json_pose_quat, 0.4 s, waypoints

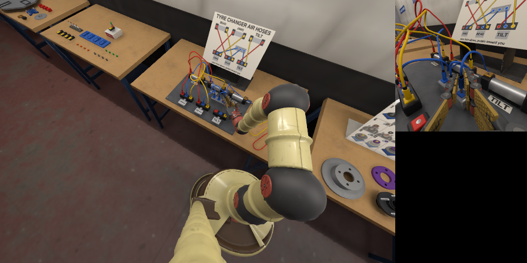R 671 117 95, 89 41 -21, 42 -91 1, 12. Base. Camera 37 203 855, 41 7 -91, 18 -98 0
{"arm": {"position": [0.671, 0.117, 0.095], "rotation": [0.133, -0.758, -0.170, -0.616], "gripper": 0.012}, "base": [0.000, 0.000, 0.000]}

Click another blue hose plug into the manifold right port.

{"arm": {"position": [0.672, 0.116, 0.088], "gripper": 0.000}}
